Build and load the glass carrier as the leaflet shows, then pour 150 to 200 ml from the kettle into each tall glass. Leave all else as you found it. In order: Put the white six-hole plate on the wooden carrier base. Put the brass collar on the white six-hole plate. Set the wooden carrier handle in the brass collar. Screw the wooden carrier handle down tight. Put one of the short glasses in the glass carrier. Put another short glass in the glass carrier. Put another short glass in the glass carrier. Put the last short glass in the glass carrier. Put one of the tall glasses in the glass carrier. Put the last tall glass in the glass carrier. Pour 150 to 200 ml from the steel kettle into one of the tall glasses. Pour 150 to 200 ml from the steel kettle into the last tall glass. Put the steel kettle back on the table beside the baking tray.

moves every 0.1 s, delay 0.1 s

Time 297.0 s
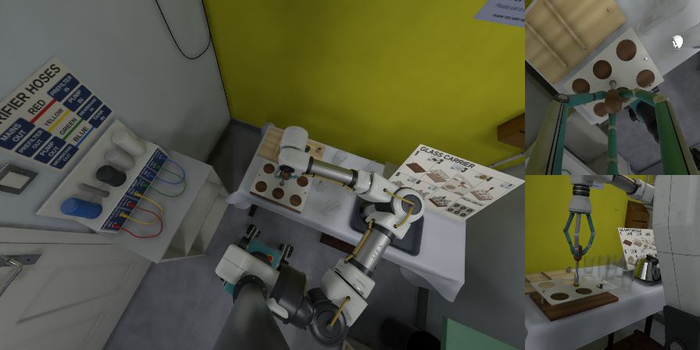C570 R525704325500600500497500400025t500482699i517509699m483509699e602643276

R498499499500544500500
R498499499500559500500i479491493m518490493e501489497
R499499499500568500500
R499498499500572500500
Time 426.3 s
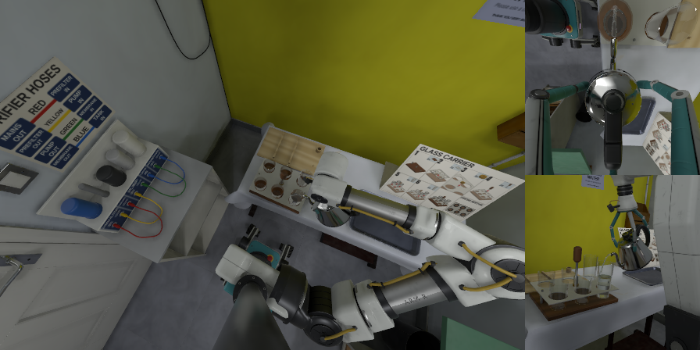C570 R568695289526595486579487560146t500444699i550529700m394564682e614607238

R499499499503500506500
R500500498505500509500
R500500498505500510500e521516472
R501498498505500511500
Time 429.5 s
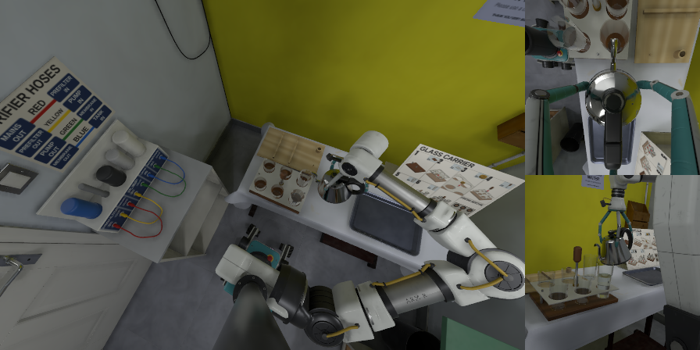C570 R580698314501600498581500559145t500444699i550529700m394564682e622620235

hold
hold
hold
hold
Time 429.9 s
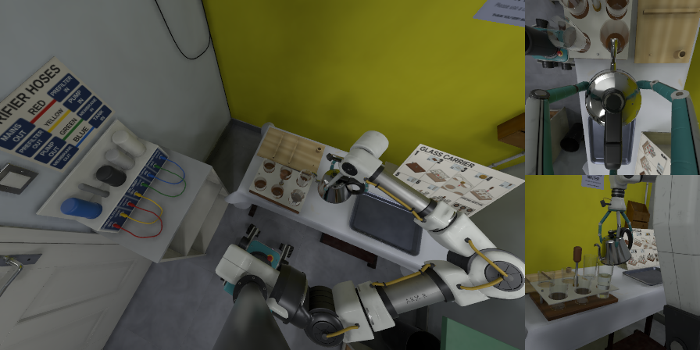C570 R580698314501600498581500559145t500444699i550529700m394564682e622620235

R498495499499500498500
R498495499499500496500
R496494499498500494500
R495494500497500492500
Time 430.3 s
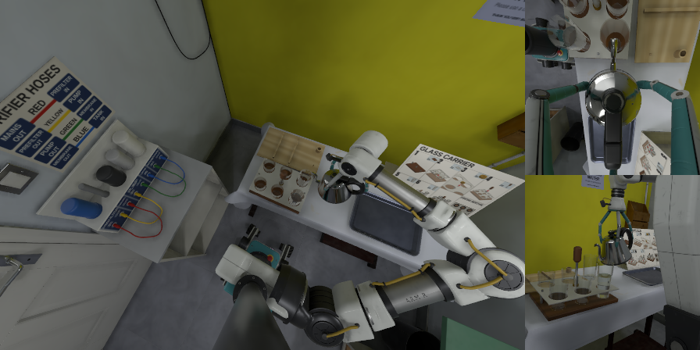C570 R580698314503600497581499559145t500444699i550529700m394564682e621619236

R495493501496500491500e487489517
R495493501496500490500e486489518
R496493501496500490500e486489517
R496492500496500490500e486489516
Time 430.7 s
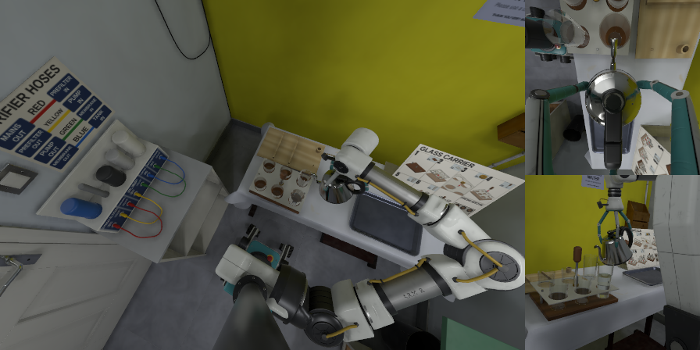C570 R580697314512599493581494559145t500444699i550529700m394564682e617616241

R496492500496500490500e486490516
R496492500496500490500e486491516
R496492500496500491500e488493514
R496492501497500493500e489494512
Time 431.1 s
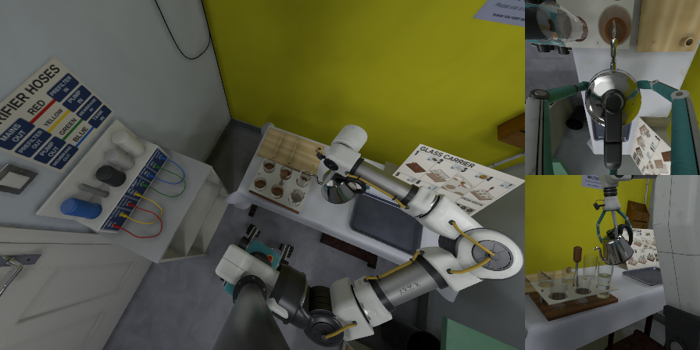C570 R580696314522597489580489559145t500444699i550529700m394564682e613613246

R496493500497500494500e491494509
R497493500e494497507
R497494500498500496500i441467482e496498505
Re498500503
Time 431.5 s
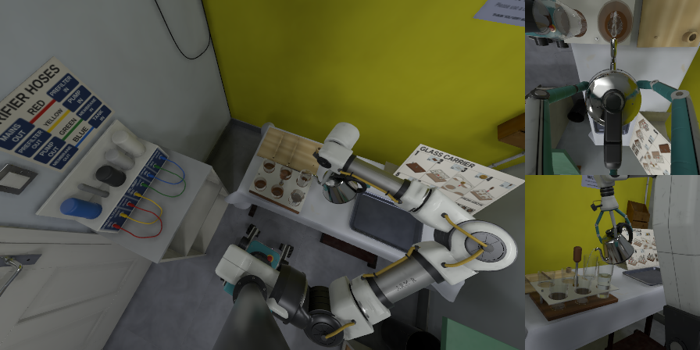C570 R580696314527595486579487560145t500444699i550529700m394564682e610611248

hold
hold
hold
R497494499
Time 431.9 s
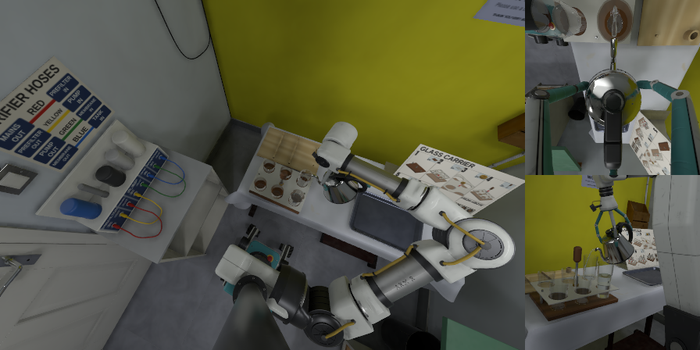C570 R580695314528595485579486560145t500444699i550529700m394564682e610611249

hold
R497494499500500498500
hold
hold
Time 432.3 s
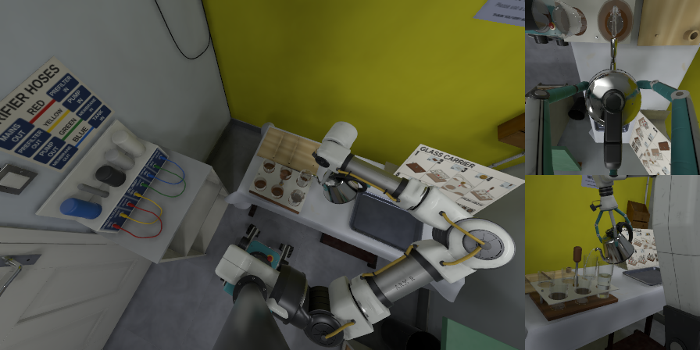C570 R580695314528595485579486560145t500444699i550529700m394564682e610611249

hold
hold
R498494500499500499500
hold
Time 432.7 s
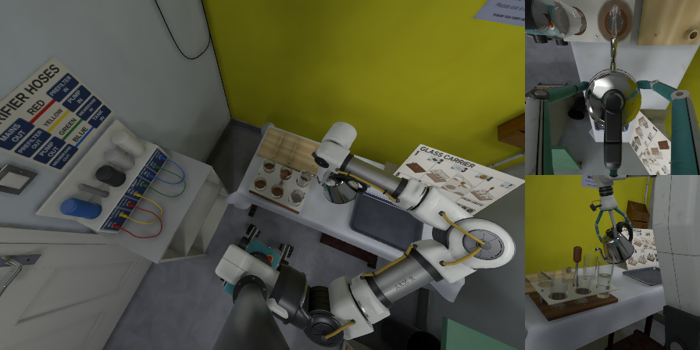C570 R580695314529595485579485560145t500444699i550529700m394564682e610611249

hold
hold
R497495499500500498500
hold
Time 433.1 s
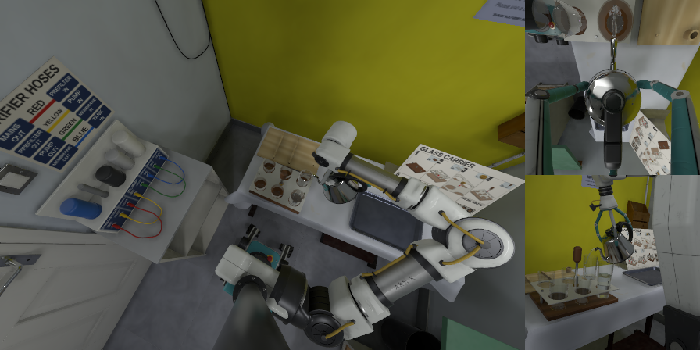C570 R580695314529595485579486560145t500444699i550529700m394564682e609611250

hold
hold
hold
hold
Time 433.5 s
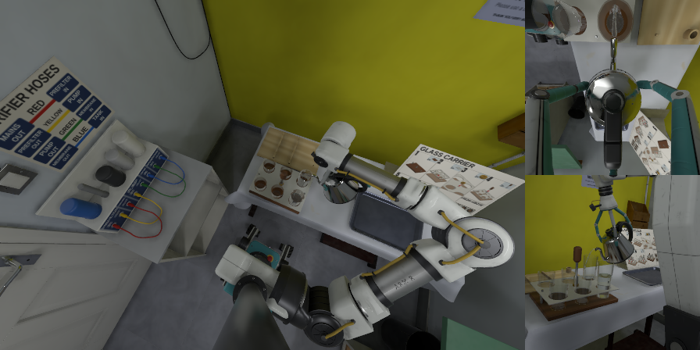C570 R580695314530594485579485560145t500444699i550529700m394564682e609611250

R498495500499500498500
hold
hold
hold
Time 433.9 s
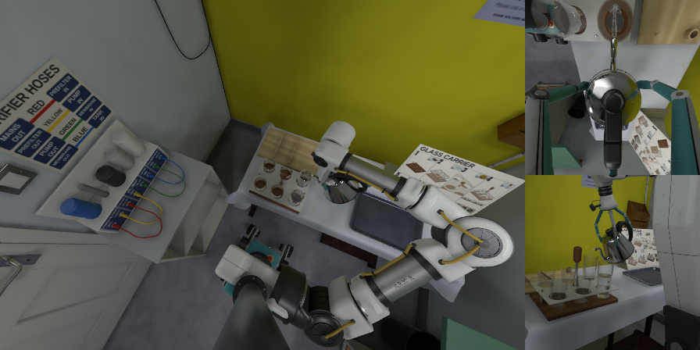C570 R580695314530594484579485560145t500444699i550529700m394564682e609610250

hold
hold
Rm559462517
R497495499
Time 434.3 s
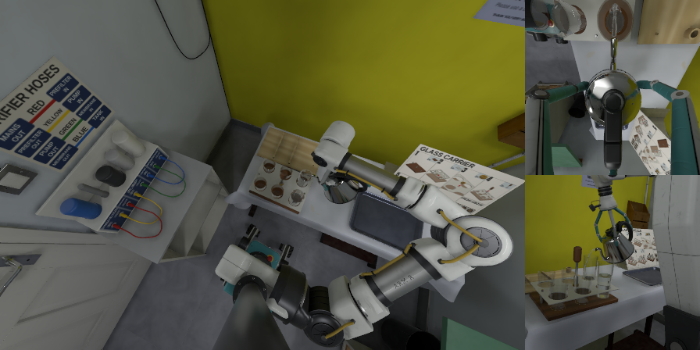C570 R580695314530594484579485560145t500444699i550529700m394564682e609610250

hold
hold
R498494500
hold
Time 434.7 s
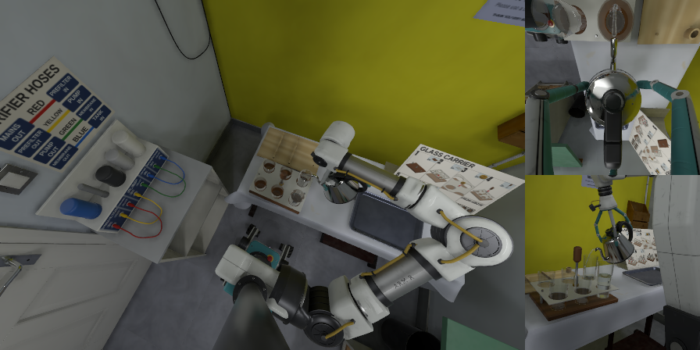C570 R580694314530594484579485560145t500444699i550529700m394564682e609610250

R498495500499500498500
hold
R497496499
hold
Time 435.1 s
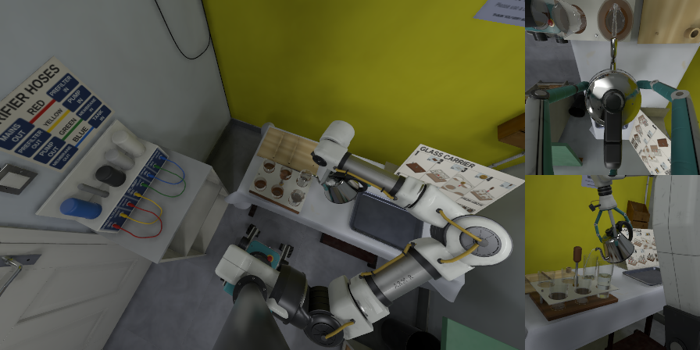C570 R580694314531594484579485560145t500444699i550529700m394564682e608610251

R497495499
hold
R497495500
hold
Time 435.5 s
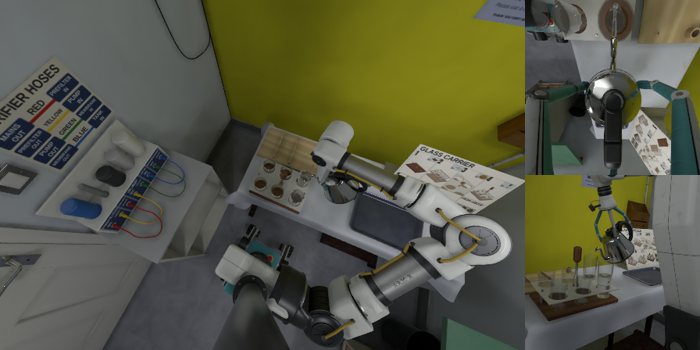C570 R579694314531594484579484560145t500444699i550529700m394564682e608610251

R497495500500500498500
hold
hold
hold
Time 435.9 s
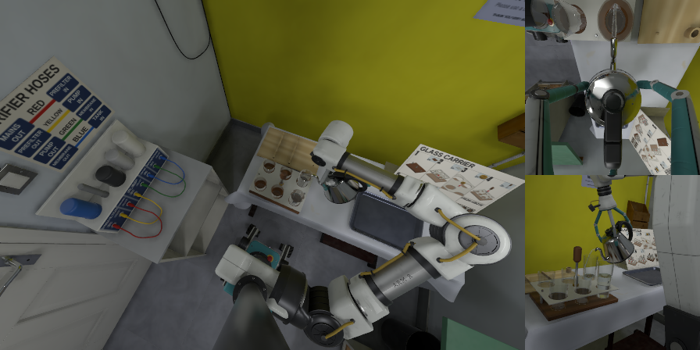C570 R579694314532593484578484560145t500444699i550529700m394564682e608610251

hold
hold
hold
hold
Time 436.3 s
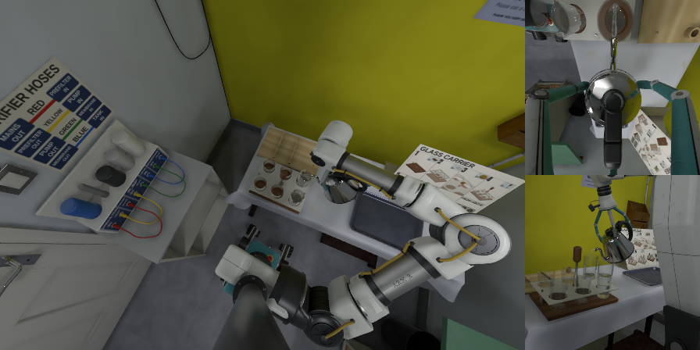C570 R579694314532593484578484560145t500444699i550529700m394564682e608610251

hold
Ri440468482m558462517
hold
hold
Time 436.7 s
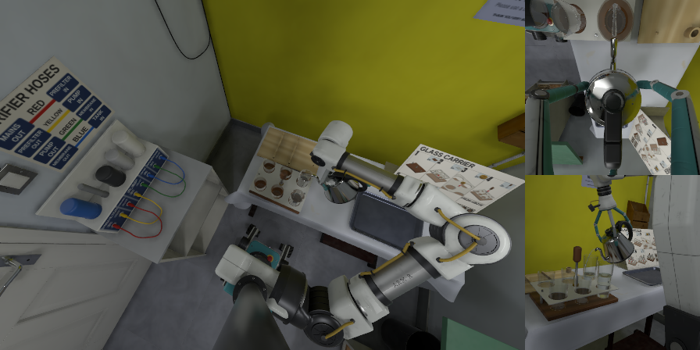C570 R579694314532593484578484560145t500444699i550529700m394564682e608610251

R497495499
hold
hold
hold
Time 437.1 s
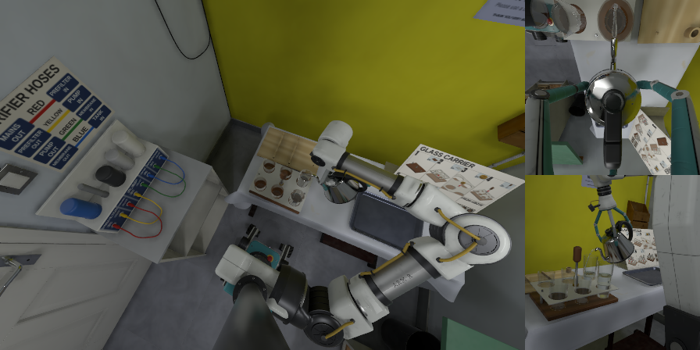C570 R579694314532593484578484560145t500444699i550529700m394564682e608610251

R497495500499500498500
hold
hold
hold
